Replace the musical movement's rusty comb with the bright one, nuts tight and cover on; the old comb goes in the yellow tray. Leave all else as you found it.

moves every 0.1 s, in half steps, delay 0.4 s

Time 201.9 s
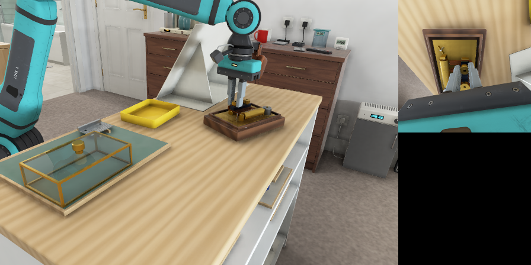C526 R530571441500600500415500553018

R496498499500362502500
R498498499499380502500
R498496499500410500500
R496496499500448500500
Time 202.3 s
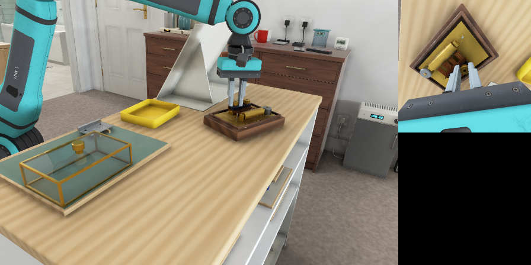C526 R530571441501600500404501473018

R496494498
R497490500
hold
hold
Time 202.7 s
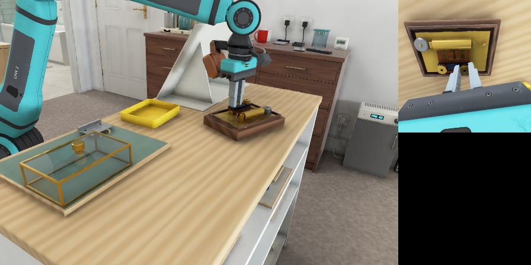C526 R530571441500600500440500420018

hold
R497496499
hold
hold
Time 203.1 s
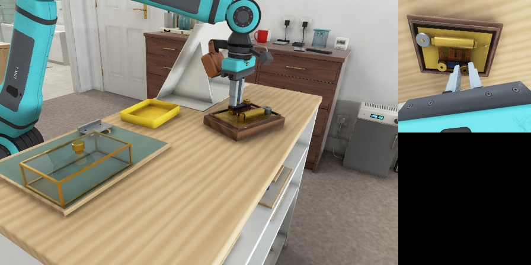C526 R530570441500600500445500417018

R496490498
R499482491500506500500
R505472465500530500500
R512468429500560500500
R510474386500596500500
R494484355501622499500
R458494349500640500500
R420498362500646500500
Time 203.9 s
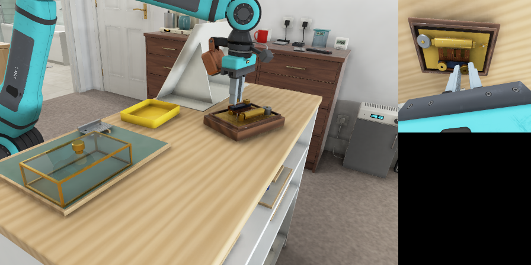C526 R530568440500600500441500419018

R381498393498648499500
R357498424498650500500
R342498450498650500500
R335496465500650500500
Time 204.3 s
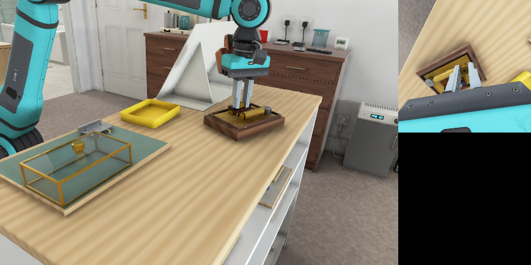C526 R530565419500600500405500469018

R330494475500650500500
R327494480500650500500
R324514486500650500500
R329540489499646502500
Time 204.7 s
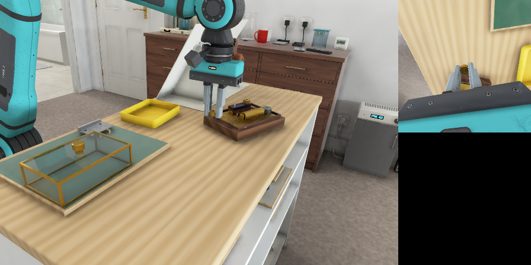C526 R510565404500600500414500551018

R350570486500628502500
R380586483500604502500
R423580486498566502500
R460562491498534501500
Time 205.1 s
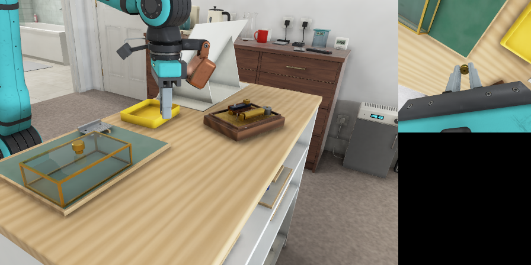C526 R482565400501600500482500598018

R486538498498512501500
R496522500
hold
hold
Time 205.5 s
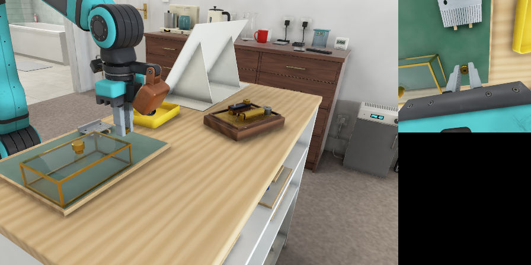C526 R461578398500600501544499590018

hold
R501500502500500500515
hold
hold
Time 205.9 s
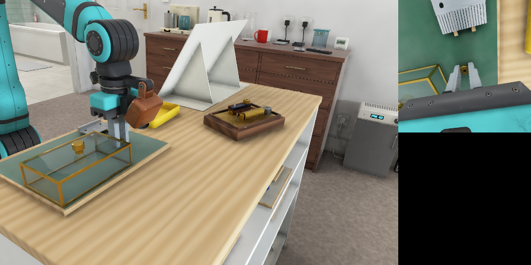C526 R459583397500600500549500587018

hold
R498496501
R498488501
R500476504500502500500
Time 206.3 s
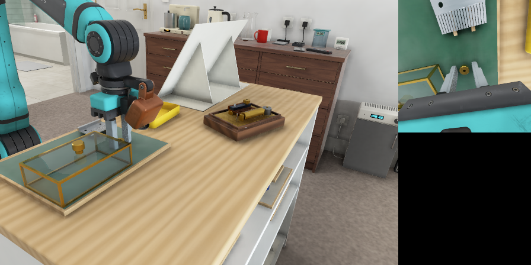C526 R459584397500600500549500587033

R510446510500512500500
R527420519500526500500
R561406541500552500500
R592408562500576500500
R617432577500596500500
R628458583500606500500
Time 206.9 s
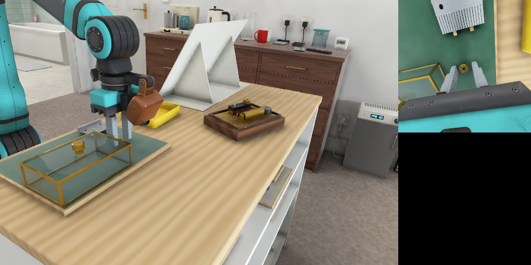C526 R459580398500600500550500586033

R630482584500612500500
R630496584501614498500
R631498584501614498500
R632496584500612498500
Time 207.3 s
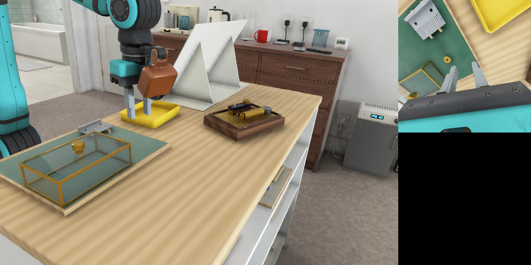C526 R472566406500600500578500563033

R637496585500612498500
R638498588502612500500
R636500590502614499500
R632500588502612499500
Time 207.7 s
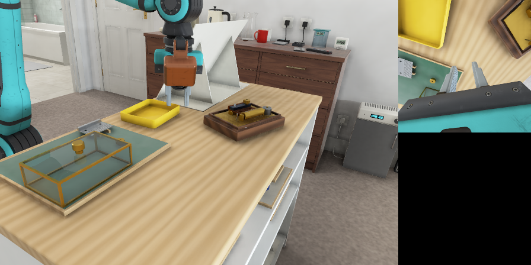C526 R494564419500600500600500504033

R626500584501608497500
R613498574501598499500
R585498557501576498500
R554496535501550498500
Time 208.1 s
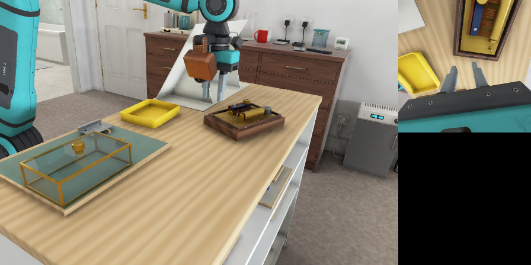C526 R516564433500600500582500443033

R525496517501526498500
hold
R501498502
hold
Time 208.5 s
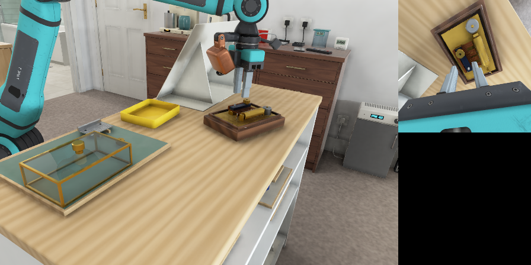C526 R536564446500600500539500408033

hold
hold
R498498499
R498502499
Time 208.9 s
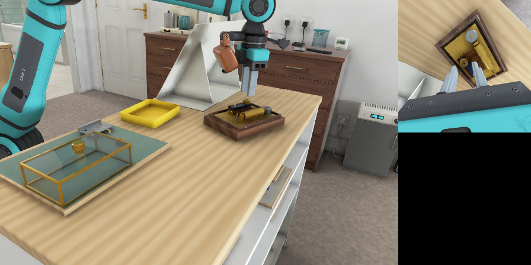C526 R539564448500600500528500404033

R499512502
R499520502
R499526502
R498528499
R498522499
R499516498
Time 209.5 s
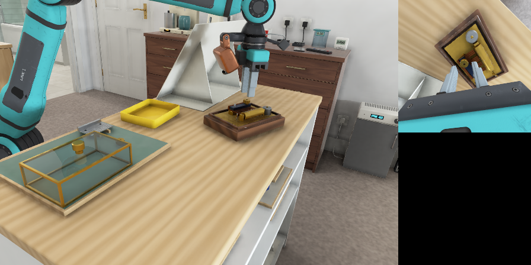C526 R539565449500600500528500404033

hold
hold
hold
hold
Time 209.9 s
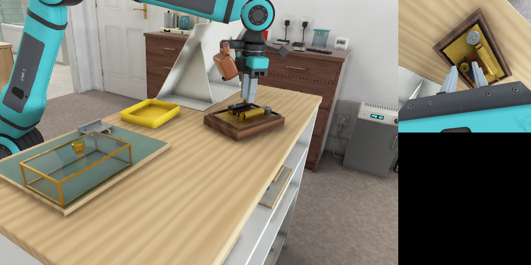C526 R540570449500600500528500404033

R498498499500500500479
hold
hold
hold
R498496499500488500500
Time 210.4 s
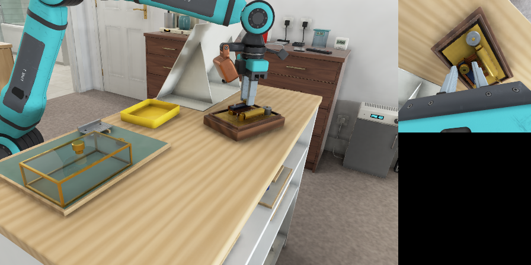C526 R540571449500600500528500404033

R498496499500462500500
R498496501500426500500
R497496501500392500500
R498496499500370500500
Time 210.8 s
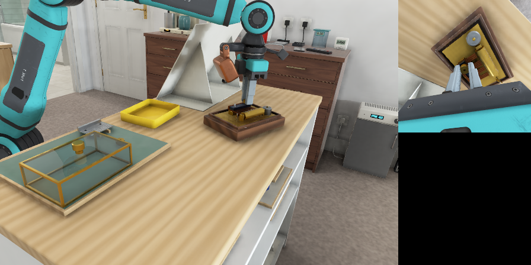C526 R540571449500600500528500404018

R498496499500360500500
R499496499500356500500
R499496498500354500500
R499496498500354500500
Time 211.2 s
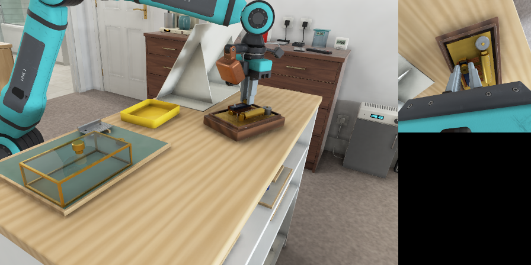C526 R540571449500600500565500424018

R500496498500354500500
R498496498500354498500
R499496498501352498500
R500496500501352498500
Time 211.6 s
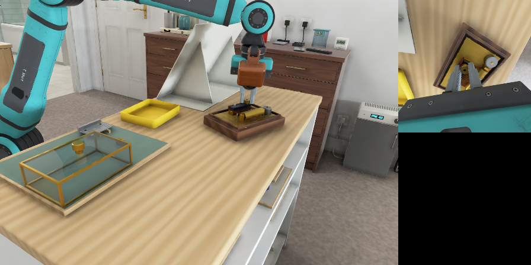C526 R540571449500600500600500496018

R500496500501354498500
R500496500502354499500
R500496500502354499500
R502496499502354499500
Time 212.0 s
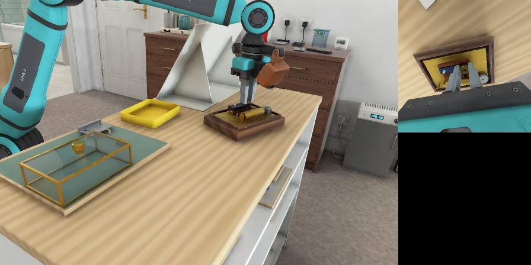C526 R539571449499600500570501571018

R502496500500354500500
R502496500500354498500
R500498500501352498500
R500498500501352498500
